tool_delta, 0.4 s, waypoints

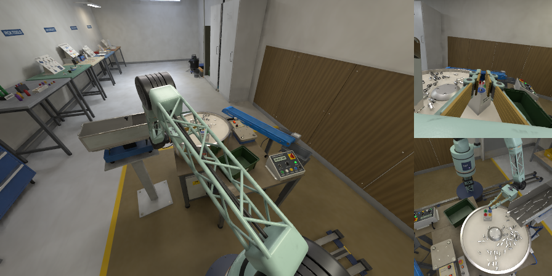R -52 630 880, 82 7 56, 56 0 -83, 15. Camera 769, 0 64 77, 100 0 0

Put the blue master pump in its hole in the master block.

R465499501501499500497
